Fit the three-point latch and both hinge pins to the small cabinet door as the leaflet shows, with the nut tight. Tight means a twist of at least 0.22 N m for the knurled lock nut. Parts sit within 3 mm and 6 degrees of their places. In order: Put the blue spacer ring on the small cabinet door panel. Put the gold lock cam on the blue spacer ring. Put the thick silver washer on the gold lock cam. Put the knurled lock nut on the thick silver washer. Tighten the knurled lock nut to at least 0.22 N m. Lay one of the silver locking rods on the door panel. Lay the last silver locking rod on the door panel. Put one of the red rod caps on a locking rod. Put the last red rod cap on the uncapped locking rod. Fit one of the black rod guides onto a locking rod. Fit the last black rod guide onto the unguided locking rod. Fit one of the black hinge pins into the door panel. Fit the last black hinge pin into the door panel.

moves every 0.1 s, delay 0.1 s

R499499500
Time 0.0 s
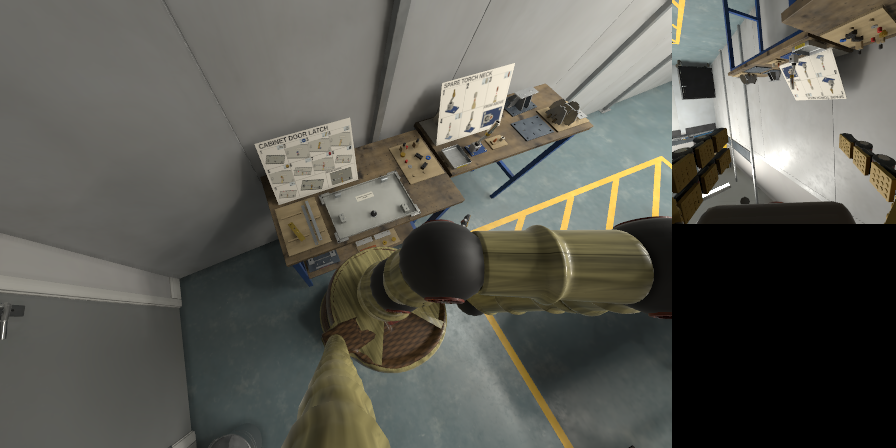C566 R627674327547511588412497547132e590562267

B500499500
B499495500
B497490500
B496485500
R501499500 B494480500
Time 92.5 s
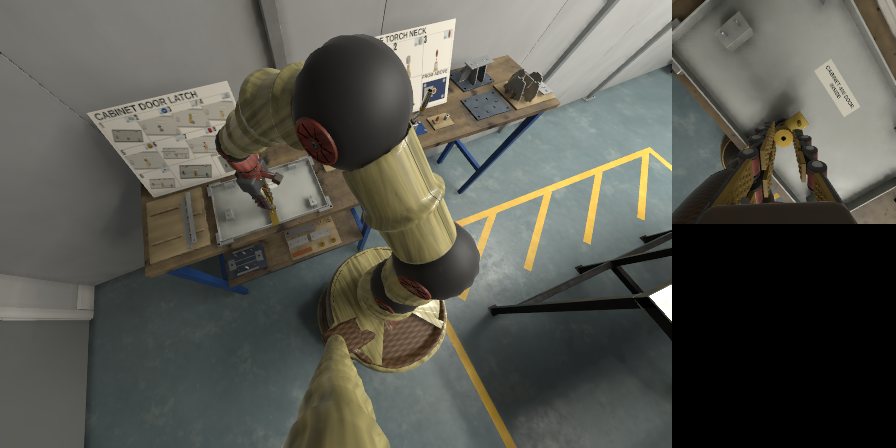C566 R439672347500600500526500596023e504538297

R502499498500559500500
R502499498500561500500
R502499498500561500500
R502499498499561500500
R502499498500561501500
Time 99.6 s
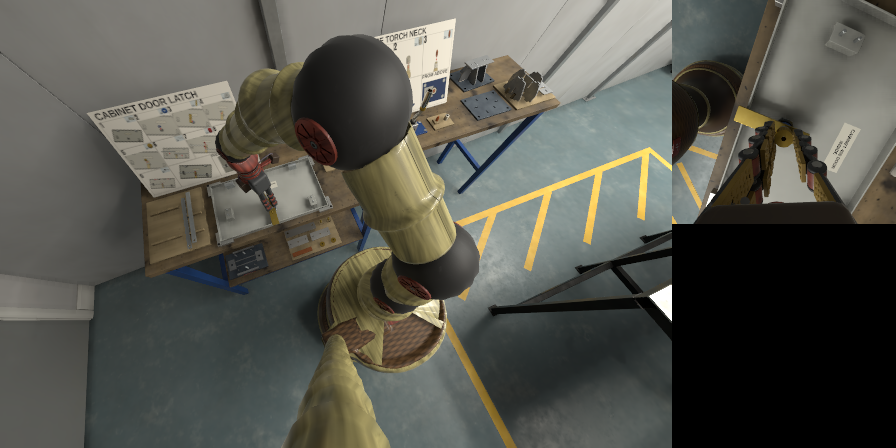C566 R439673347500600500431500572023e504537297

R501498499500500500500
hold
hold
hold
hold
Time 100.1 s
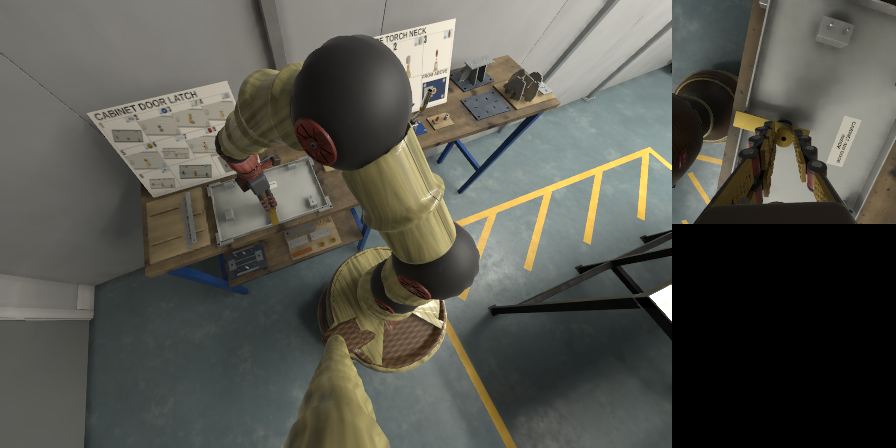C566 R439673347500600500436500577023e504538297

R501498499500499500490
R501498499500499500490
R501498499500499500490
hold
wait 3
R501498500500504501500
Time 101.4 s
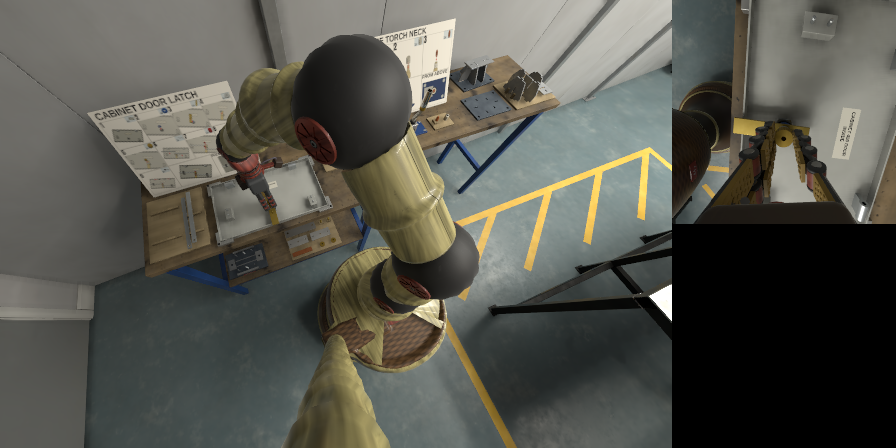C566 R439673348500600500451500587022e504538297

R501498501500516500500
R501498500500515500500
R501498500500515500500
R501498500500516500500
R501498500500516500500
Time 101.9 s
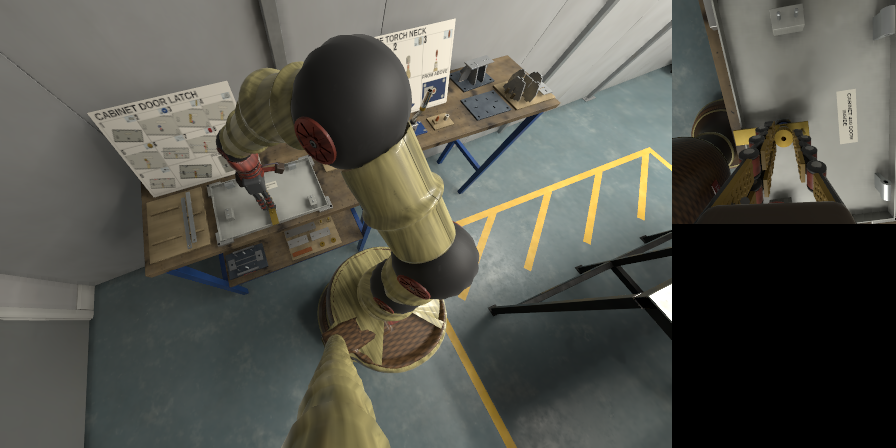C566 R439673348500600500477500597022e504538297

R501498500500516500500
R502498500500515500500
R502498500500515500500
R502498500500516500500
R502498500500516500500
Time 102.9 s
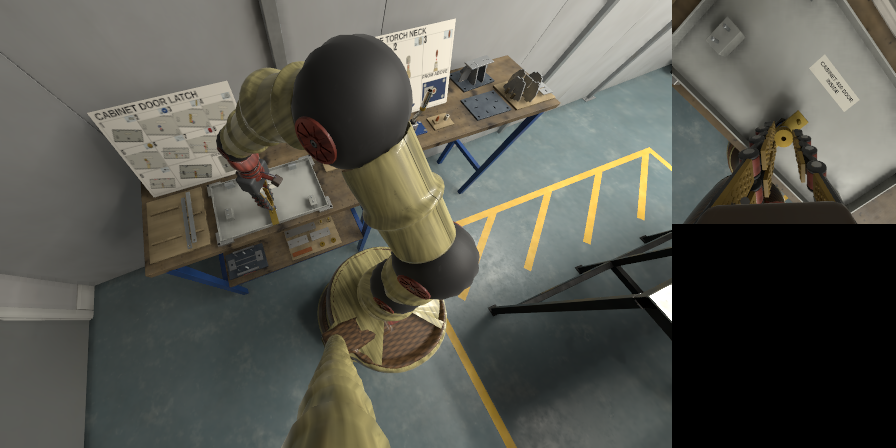C566 R439673348500600500532500595022e504538297

R502498500500516500500
R502498500500515500500
R502498500500515500500
R502498500500516500500
R502498500500516500500
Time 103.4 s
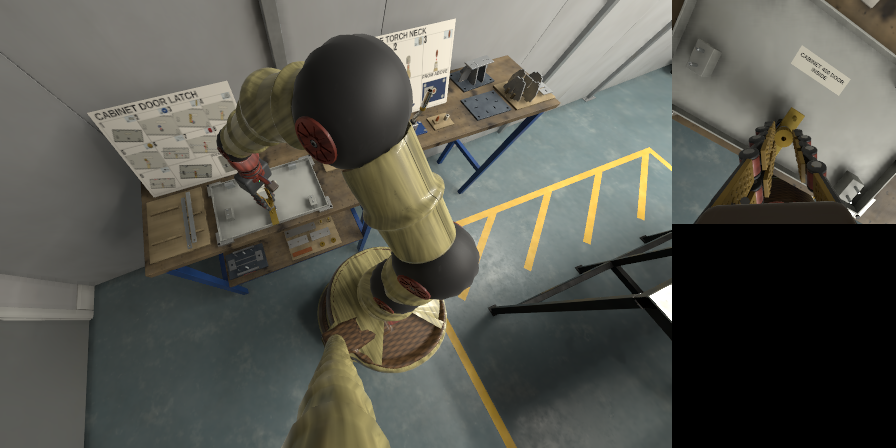C566 R439673348500600500558500582022e504538297

R502498500500516500500
R502498500500515500500
R502498500500515500500
R502498500500516500500
R502498500500512500500
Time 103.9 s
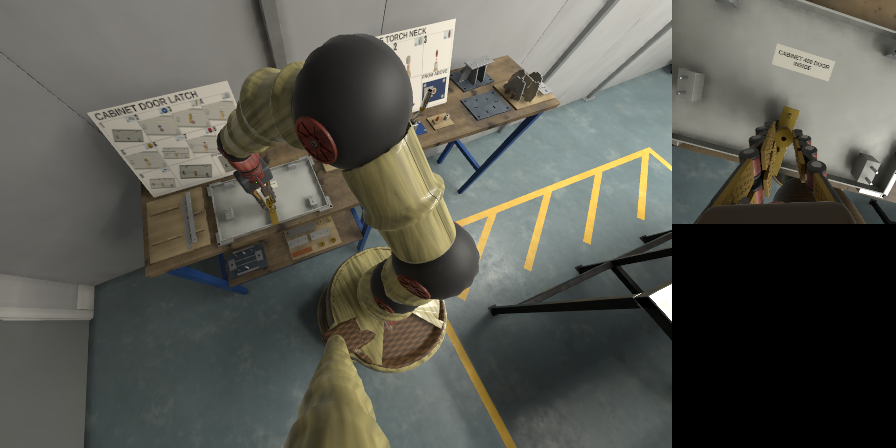C566 R439673348500600500578500562022e504538297

hold
R501497499500501500500
hold
R501497500500500500510
hold
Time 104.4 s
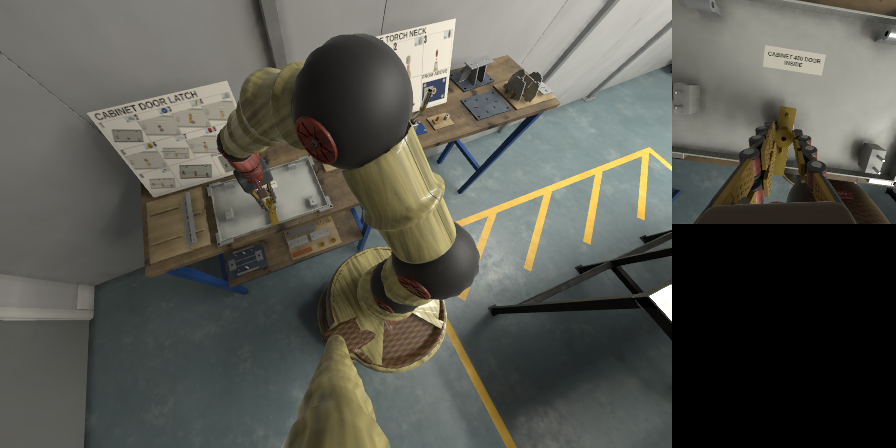C566 R439673348500600500584500554022e504538297

hold
hold
hold
R502498499
hold
hold
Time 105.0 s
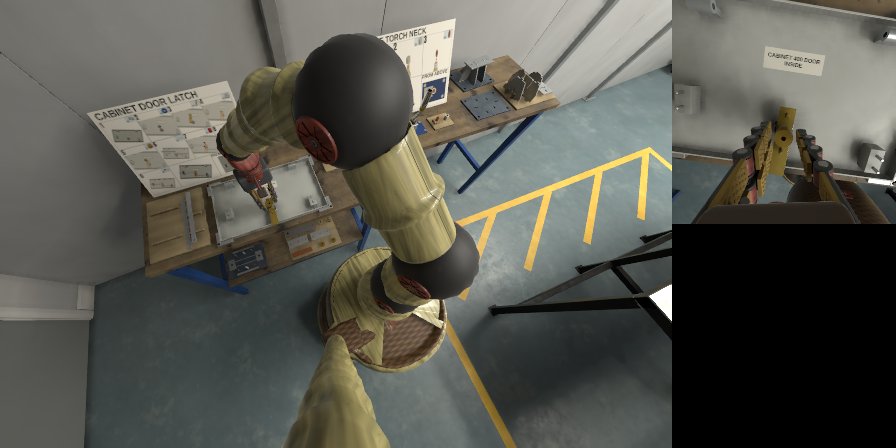C566 R439672348500600500584500554032e504537297

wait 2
R501499499500499500500
R501499499500493500500
R502499499500487500500
R502498499500483500500
R501498500500484500500
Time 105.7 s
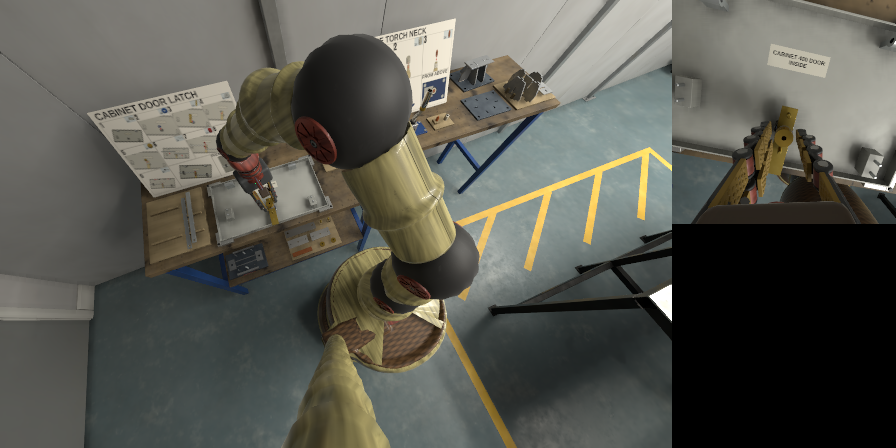C566 R439673348500600500579500561032e504538297

R501498500500490500500
R501499500500496500500
hold
R501498499500500500479
hold
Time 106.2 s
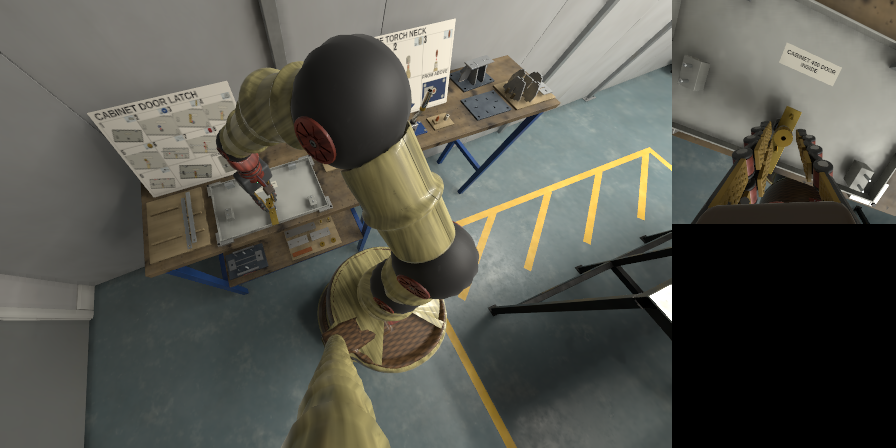C566 R439673348500600500568500573032e504538297

hold
hold
hold
hold
hold
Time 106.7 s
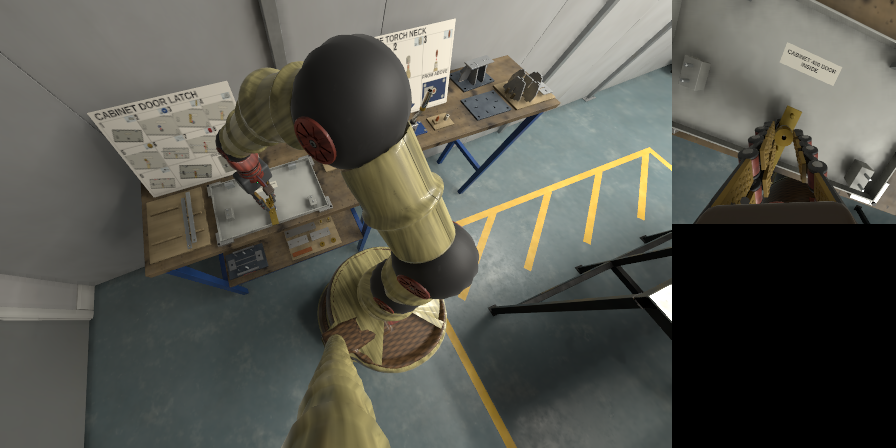C566 R439673348500600500569500573023e504538297

hold
hold
hold
hold
R502498500500501500500
R502498500500506500500
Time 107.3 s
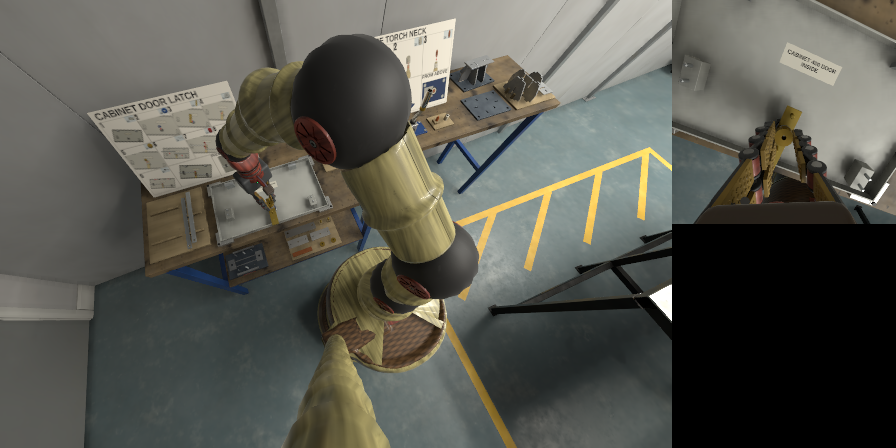C566 R439673348500600500569500573022e504538297

R502498500501512500500
R501498500501515500500
R501498500500516500500
R501498500500516500500
R501498500500516500500
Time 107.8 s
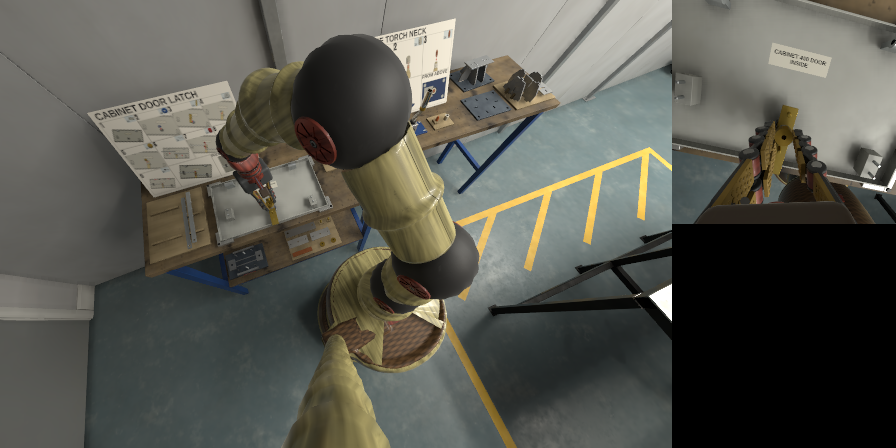C566 R439673348500600500581500558022e504538297

R502498500500516501500
R502498500501516501500
R501498500501516500500
R501498500500516500500
R501498500500516500500
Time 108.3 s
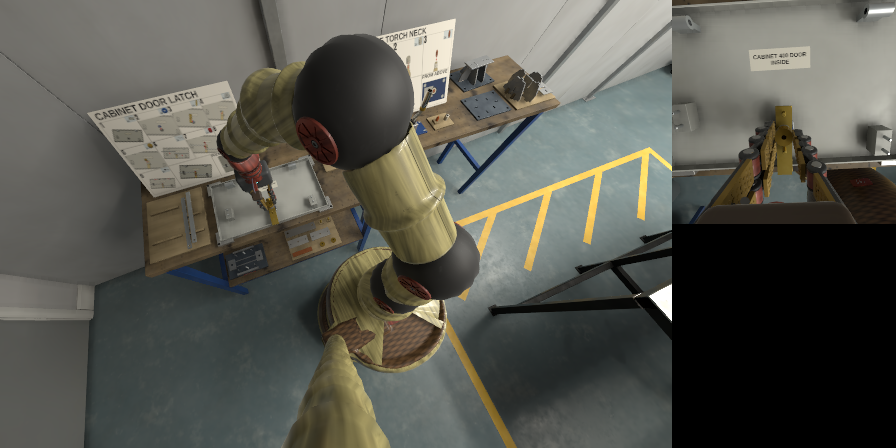C566 R440673348500600500595500533022e504537297

R501498500500516500500
R501498500500516500500
R502498500500515500500
R502498500500510500500
hold
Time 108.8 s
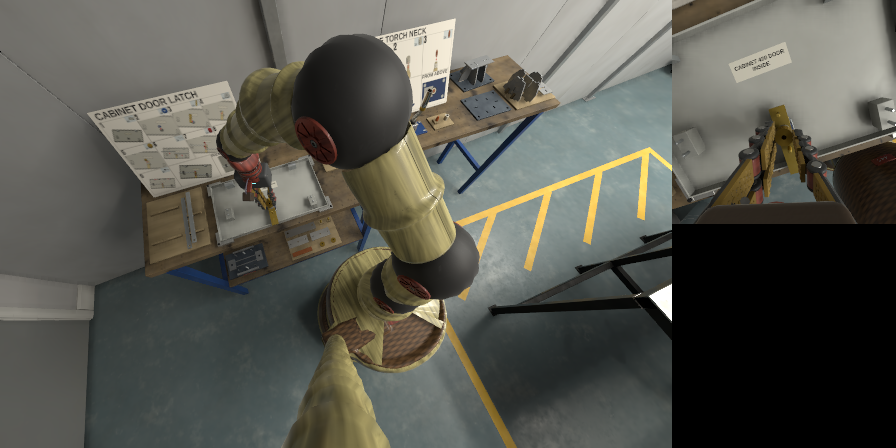C566 R440673348500600500600500505022e504538297

hold
R501498500500500500510
hold
hold
hold
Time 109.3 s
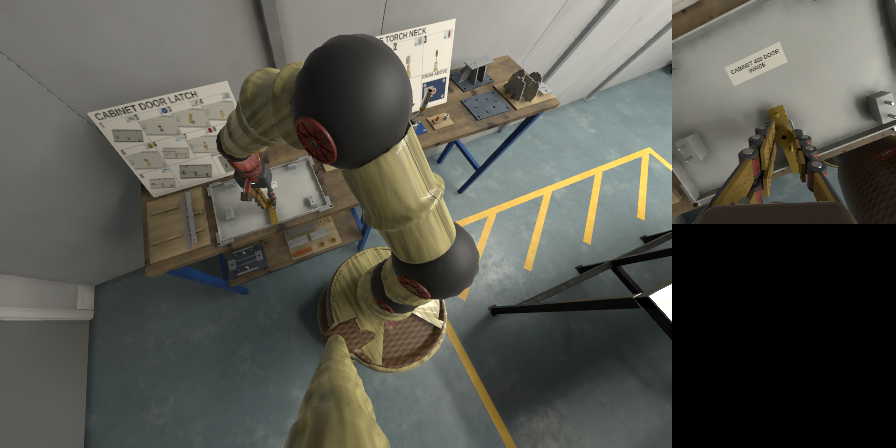C566 R440673348500600499600500501024e504538297

hold
R502499499
hold
hold
hold
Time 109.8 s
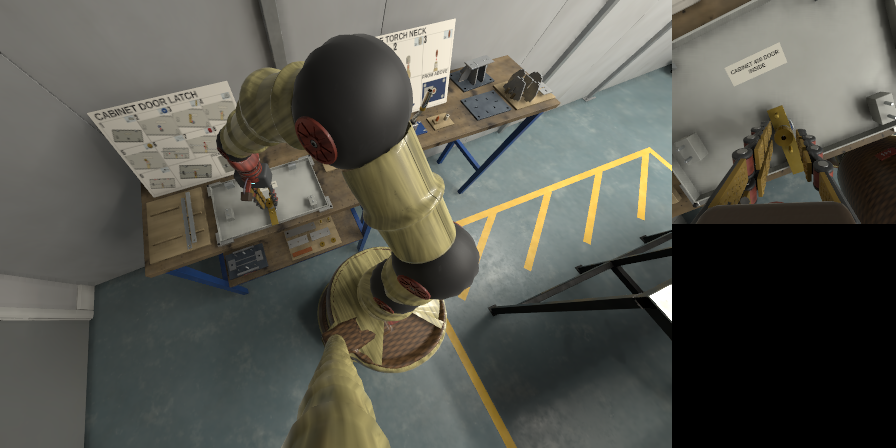C566 R440673348500600500600500501032e504538297

hold
R501498500501493500500
R501498500501486500500
R501499499500483500500
R501499499500484500500
R501498500500489500500
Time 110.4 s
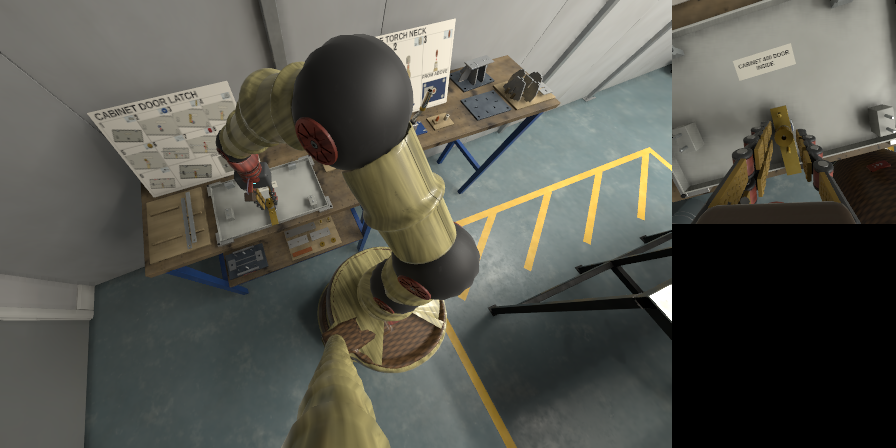C566 R439673348500600500599500517032e504538297

hold
hold
R502499499500501500479
hold
hold
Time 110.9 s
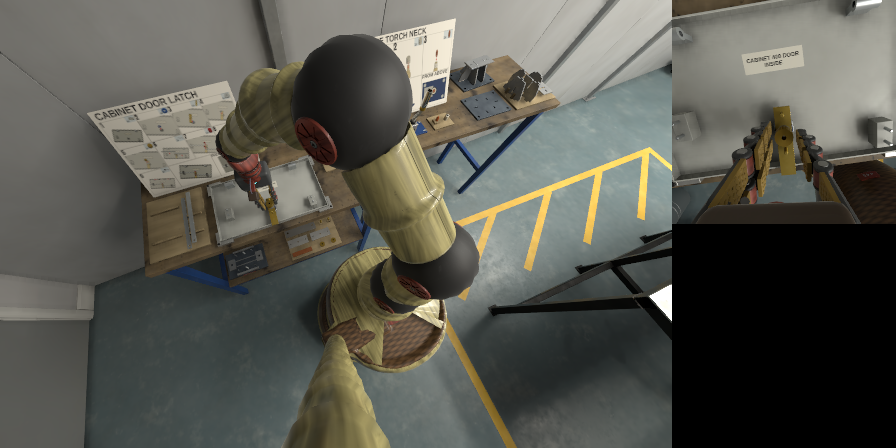C566 R439673348500600500597500526032e504538297

R501498500
hold
hold
hold
hold
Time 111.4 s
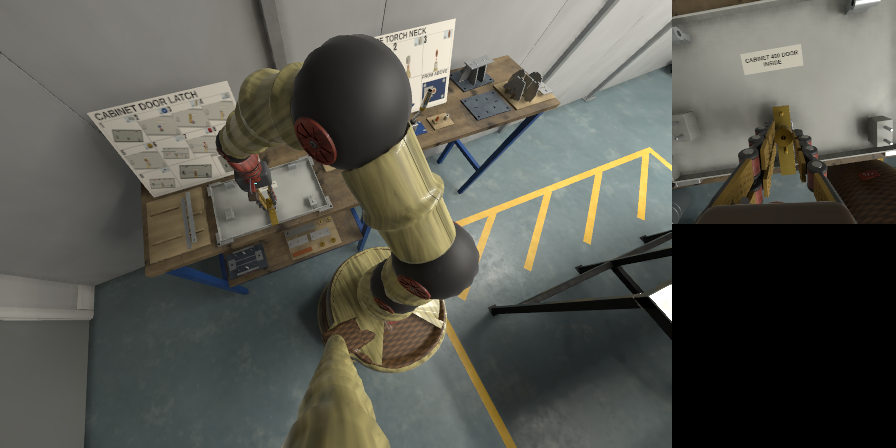C566 R440673348501600500597499526022e504538297

hold
hold
hold
hold
R501498500500506501500
R501498500500512501500
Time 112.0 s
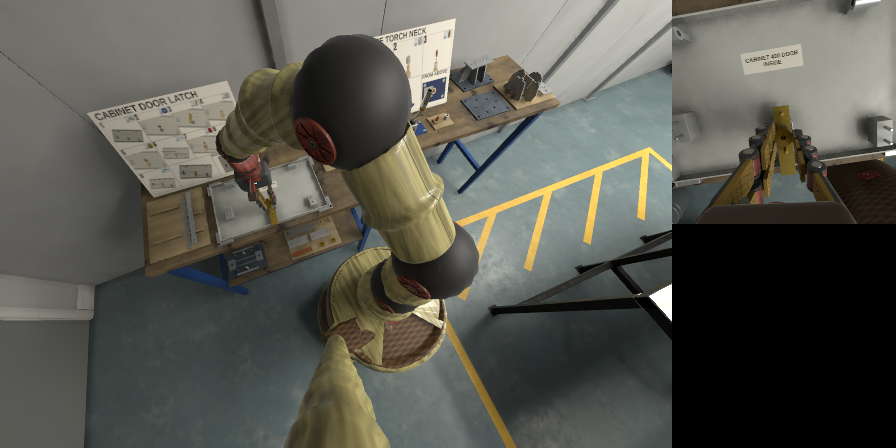C566 R440673348501600500597499526022e504538297

R501498500500516501500
R501498500500516501500
R501498500501516501500
R501498500501516501500
R501498500500516501500
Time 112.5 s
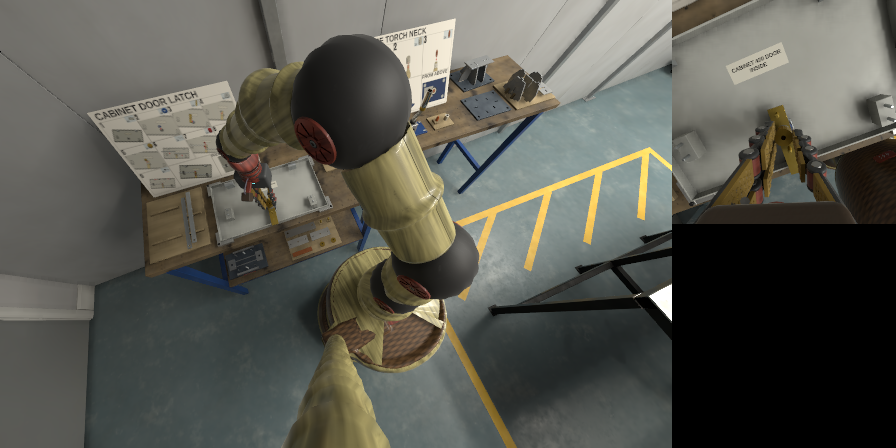C566 R440673348500600500600500501022e504538297

R501498500500516501500
R501498500500517501500
R501498500500517501500
R501498500500516501500
R501498500501516500500
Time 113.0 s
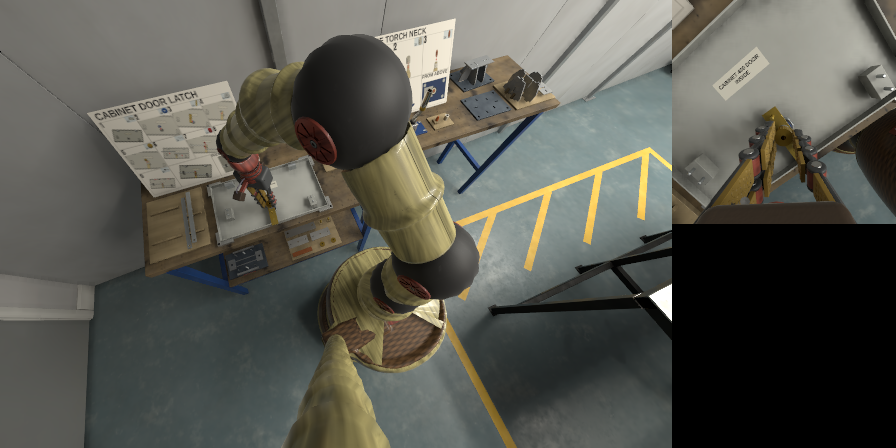C566 R440673348500600500596500473022e504538297

R501498500501516500500
R501498500500516501500
R501498500500511501500
hold
hold
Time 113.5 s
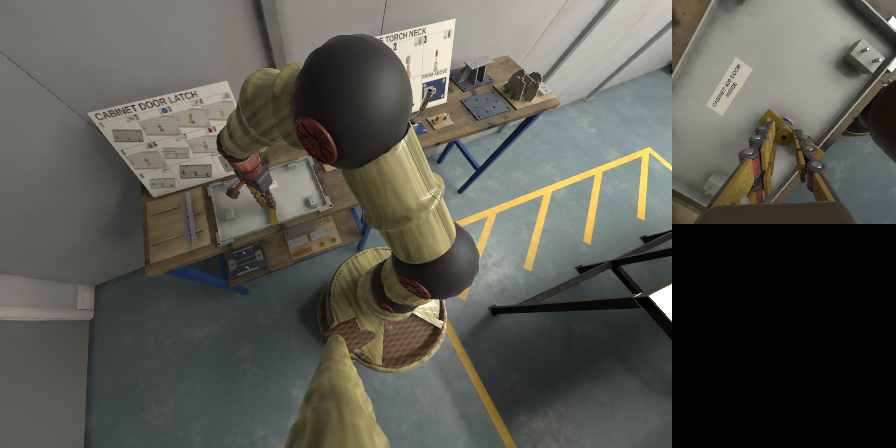C566 R440673347500600500586500450022e504538297

R501498500501500500510
hold
hold
hold
hold
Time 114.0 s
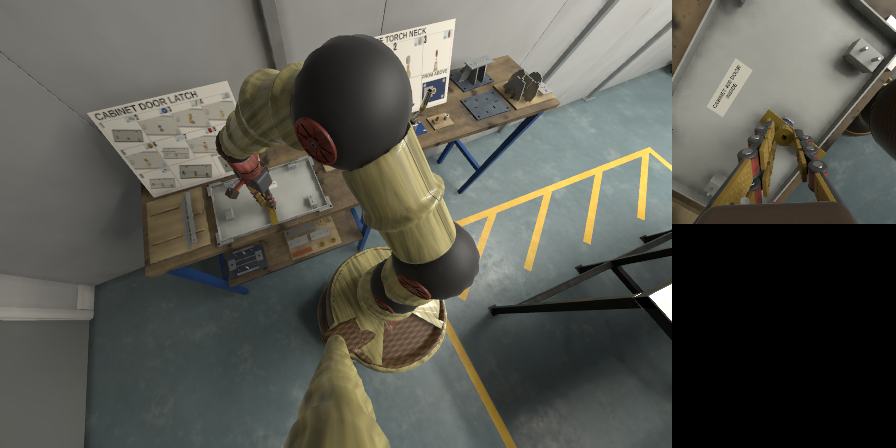C566 R439673348500600501586500449030e504538297

hold
hold
hold
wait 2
R502498500499493500500
R502497500499486501500
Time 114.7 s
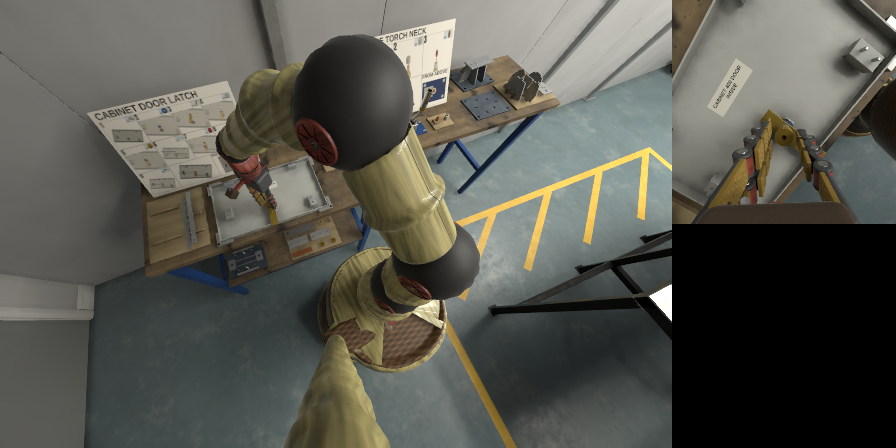C566 R439673347500600501586500449032e504537297

R501497500499483501500
R501498500500484500500
R501499500500490500500
hold
hold
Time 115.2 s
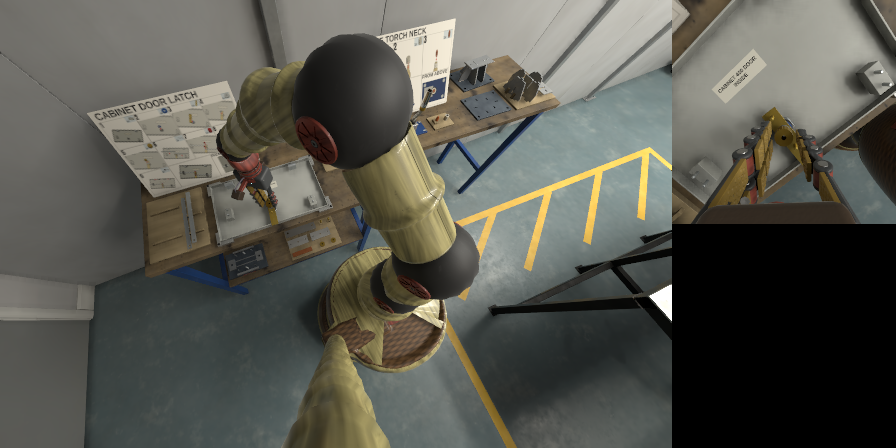C566 R440673348500600500596500472032e504538297

R502498499500500500479
hold
hold
hold
hold
hold
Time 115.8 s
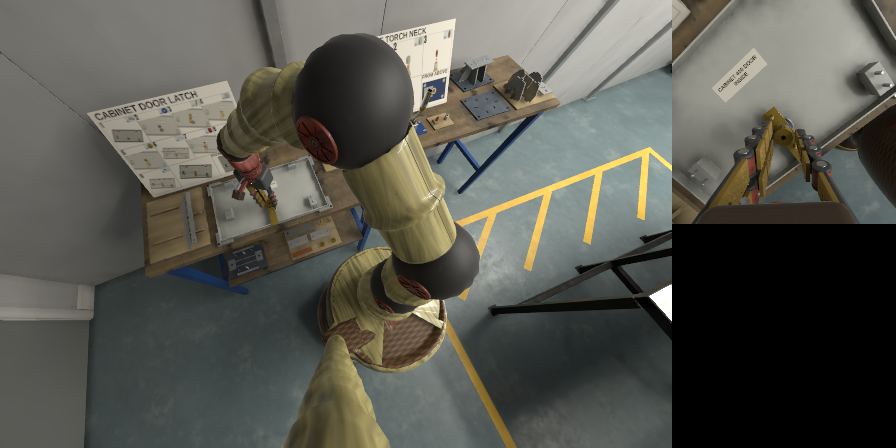C566 R440673348500600499596500472024e504537297

hold
hold
hold
hold
hold
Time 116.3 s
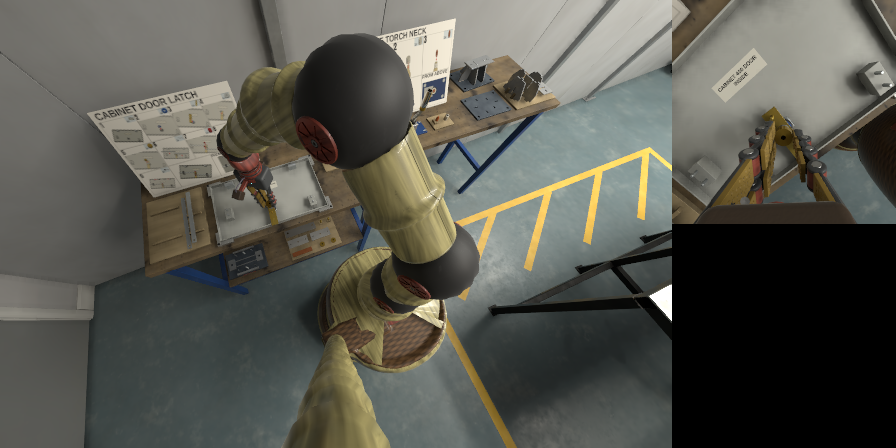C566 R440673348500600499596500472022e504538297

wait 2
R501498500500501500500
R501498500500506500500
R501498500500512500500
R501498500501516500500
R501498500501517501500
